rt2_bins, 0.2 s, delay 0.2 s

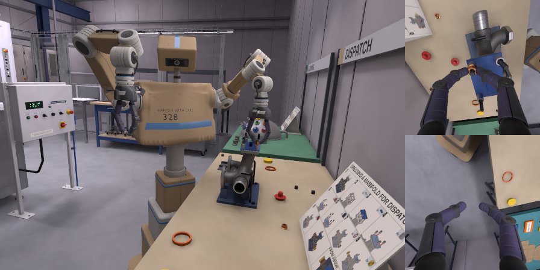R 375 -320 352, 0 0 -100, 86 51 0, 24, tips 0 -20 145, 0 20 146. L 426 214 283, 0 0 -100, -80 -60 0, 12, tips 0 14 147, 0 -14 146. Base. Camera 1221 -461 523, -87 45 -22, 45 89 4

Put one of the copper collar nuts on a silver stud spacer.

0 128 128 128 128 128 128 207 128 128 128 128 128 128 128 128 128 128 128 128 209 128 132 128 128 124 128 128 128 128
